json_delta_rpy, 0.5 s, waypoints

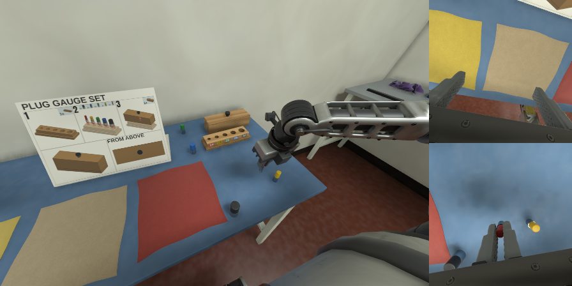R 347 -284 966, 22 0 -98, 1 -100 0, 11. L 396 404 1089, 0 0 -100, 0 -100 0, 110. Base. Head -20 43. Camera 118 -28 1340, 69 -25 -68, -34 -94 0

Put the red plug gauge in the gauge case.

{"right": {"position": {"x": 173.6, "y": 72.9, "z": 15.7}, "rotation": {"roll": 0.2, "pitch": 0.2, "yaw": -0.2}, "grip": 0.00}, "left": {"position": {"x": 0.2, "y": 0.1, "z": -0.8}}, "head": {"pan": 0.2, "tilt": -0.1}}
